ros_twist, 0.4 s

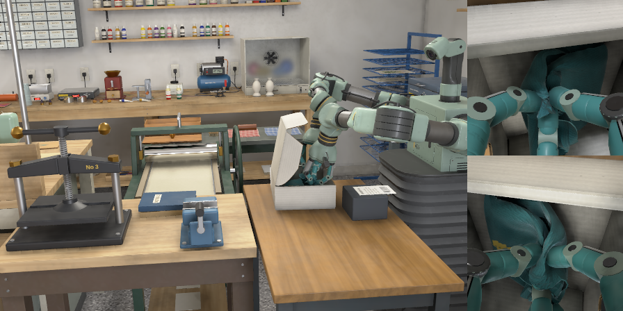R 486 -57 80, 24 21 -95, -83 55 -9, 4, tips 0 -11 143, 6 5 142, -11 2 144. L 494 47 75, 20 -25 -95, 91 40 9, 4, tips 0 12 144, 6 -6 143, -9 -2 143. Base. Camera 870 1631 622, -7 -96 -27, -100 8 -3

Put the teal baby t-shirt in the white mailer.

right_twist: {linear: {x: -0.023, y: 0.000, z: 0.022}, angular: {x: 0.01, y: 0.03, z: 0.00}}
right_gripper: {position: 0.011}
right_thumb: {thumb_x: 0.000, thumb_y: 0.000, thumb_z: 0.000}
right_index: {index_x: 0.000, index_y: 0.000, index_z: 0.000}
right_middle: {middle_x: 0.000, middle_y: 0.000, middle_z: 0.000}
left_twist: {linear: {x: -0.022, y: 0.004, z: 0.023}, angular: {x: 0.02, y: 0.05, z: 0.00}}
left_gripper: {position: 0.012}
left_thumb: {thumb_x: 0.000, thumb_y: 0.000, thumb_z: 0.000}
left_index: {index_x: 0.000, index_y: 0.000, index_z: 0.000}
left_middle: {middle_x: 0.000, middle_y: 0.000, middle_z: 0.000}
cmd_vel: {linear: {x: 0.000, y: 0.000}, angular: {z: 0.000}}
